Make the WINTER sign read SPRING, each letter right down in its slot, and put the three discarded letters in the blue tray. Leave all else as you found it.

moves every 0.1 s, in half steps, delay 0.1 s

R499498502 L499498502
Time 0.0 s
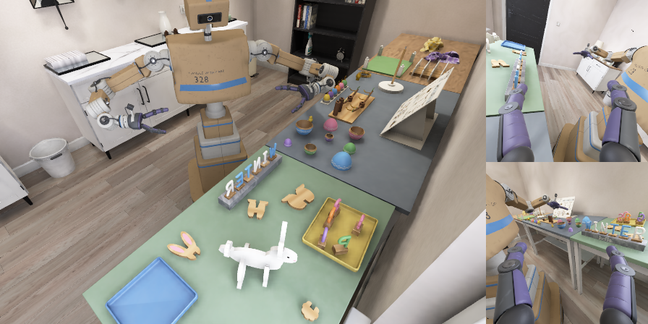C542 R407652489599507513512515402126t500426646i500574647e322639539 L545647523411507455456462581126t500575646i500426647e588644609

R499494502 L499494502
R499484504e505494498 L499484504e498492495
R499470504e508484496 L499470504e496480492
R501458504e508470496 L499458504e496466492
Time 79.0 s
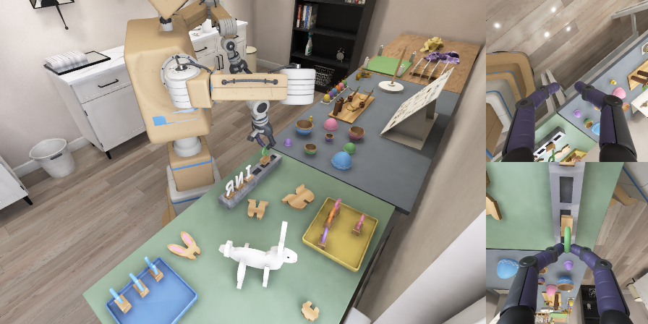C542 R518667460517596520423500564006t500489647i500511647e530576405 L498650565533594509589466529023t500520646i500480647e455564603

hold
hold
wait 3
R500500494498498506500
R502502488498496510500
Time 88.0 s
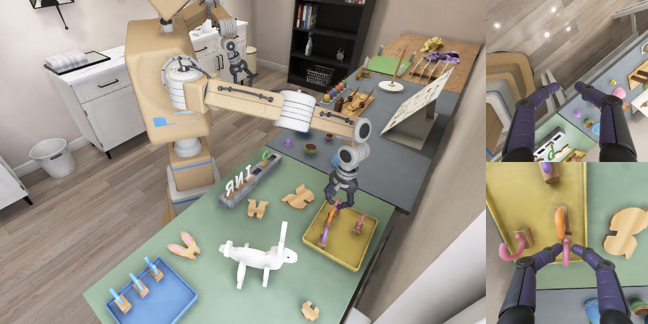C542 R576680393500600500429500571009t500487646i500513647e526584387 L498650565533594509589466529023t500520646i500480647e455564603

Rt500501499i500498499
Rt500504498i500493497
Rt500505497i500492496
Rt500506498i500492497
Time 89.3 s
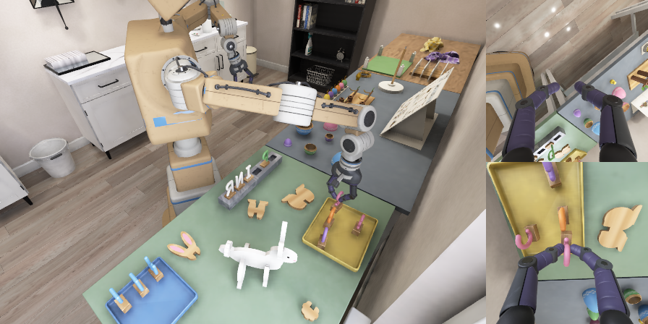C542 R576665392501600500429500571006t500489646i500511647e525574383 L498650565533594509589466529023t500520646i500480647e455564603

R486404516500478502500
R477426532500460502500
R467450551498446502500
R459468563498436502500
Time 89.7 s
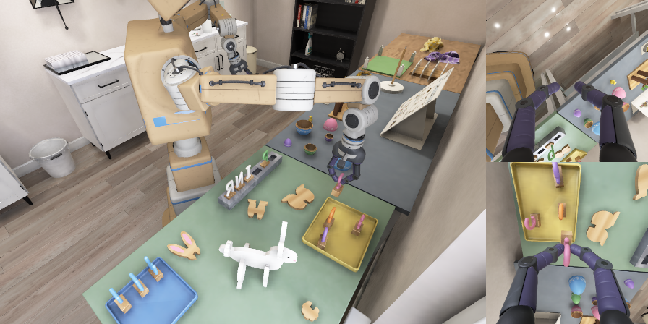C542 R572650398501600500414501551006t500489646i500511647e523565381 L498650565533594509589466529023t500520646i500480647e455564603

R455482567498432502500
R457492563500432500500
R461496561500430500500e502482516
R463496557500430502500
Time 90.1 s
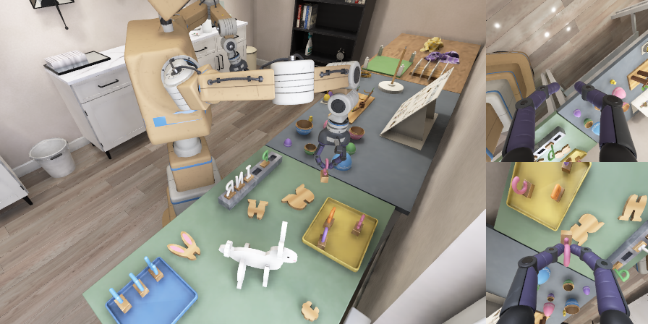C542 R564648411501600499400501504006t500489646i500511647e522561382 L498650565533594509589466529023t500520646i500480647e455564603

R463496557500428502500
R465496553500432502500
R465498553500432500500
R465498553500430500500
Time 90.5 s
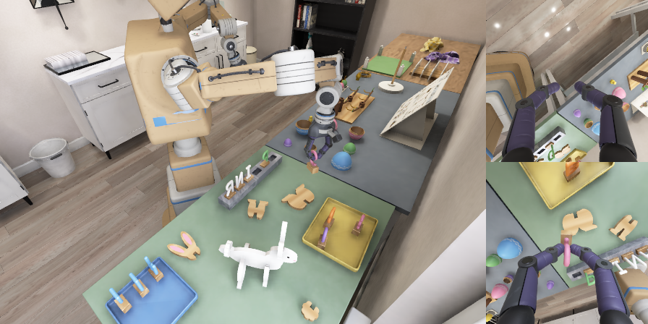C542 R557648423501600498411500454006t500489646i500511647e524558386 L498650565533594509589466529023t500520646i500480647e455564603

R467496551500430500500
R467496551500430500500
R467496551502430500500
R467498549500432500500e505486536
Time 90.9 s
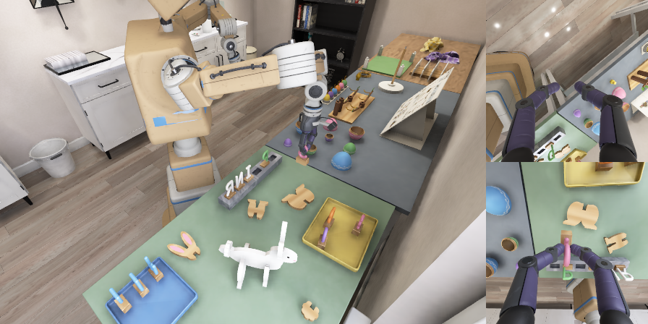C542 R551648434502600499445500417006t500489646i500511647e525556391 L498650565533594509589466529023t500520646i500480647e455564603

R467498549500432500500e505486542
R465496551500430500500e505490540
R465496553502432500500e503490540
R465498555502430500500
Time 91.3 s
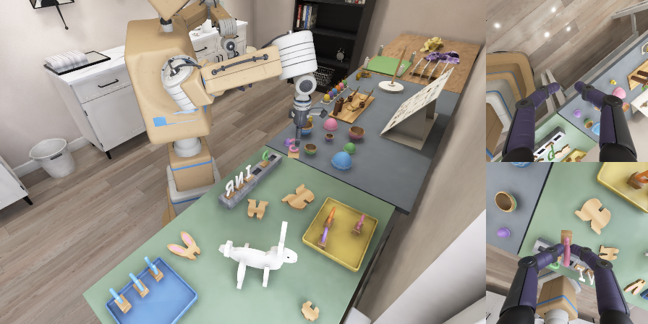C542 R544648444503600500492500400006t500489646i500511647e525553399 L498650565533594509589466529023t500520646i500480647e455564603

R465498555500432500500
R461496557500432500500
R459498561502432500500
R457502565502430500500
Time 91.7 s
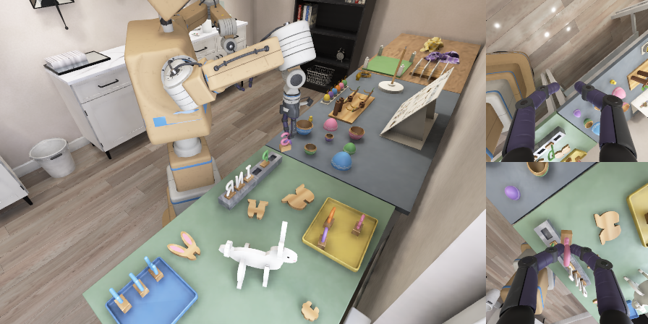C542 R537648457503600501540500408006t500489646i500511647e525551409 L498650565533594509589466529023t500520646i500480647e455564603

R457508565502434500500
R461516561502444500500
R471534545502458500500
R482550526502472500500
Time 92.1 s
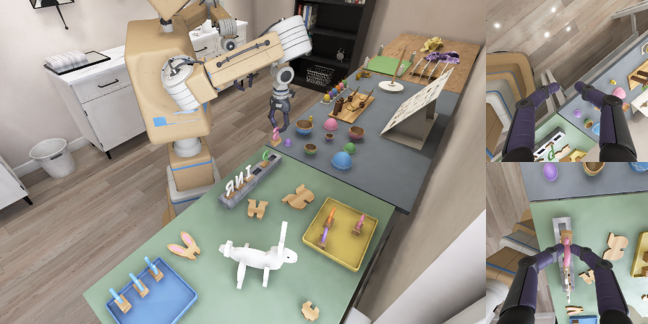C542 R530652469502600502574500432006t500489646i500511647e525553421 L498650566533594509589466529023t500520646i500480647e455564603

R492568508502486500500
R496576500
R498566496
R498542498500500498500
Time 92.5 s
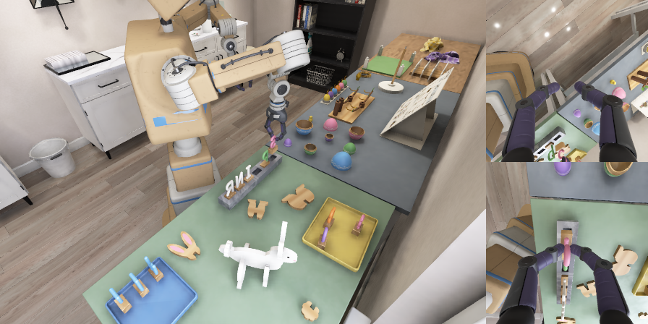C542 R529667471501600503578501437006t500489646i500511647e527563425 L498650565533594509589466529023t500520646i500480647e455564603

R498518498
R498504498
hold
hold
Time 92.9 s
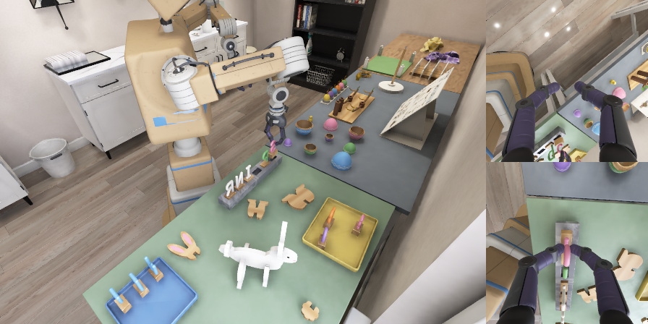C542 R529670471502600503578500437006t500489646i500511647e528565426 L498650565533594509589466529023t500520646i500480647e455564603

hold
hold
hold
R500498494
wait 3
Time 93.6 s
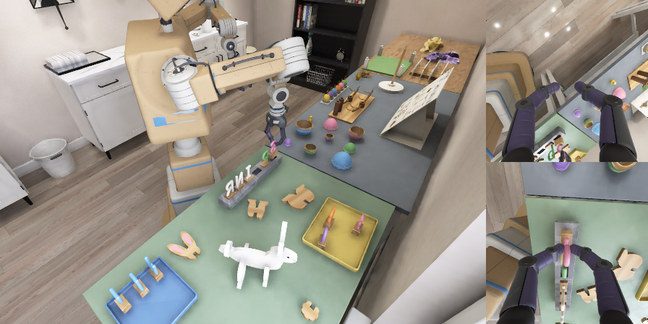C542 R529670470502600503578500437006t500489646i500511647e528565426 L498650565533594509589466529023t500520646i500480647e455564603

hold
hold
hold
R496504498498500498500
R494508500496498494500
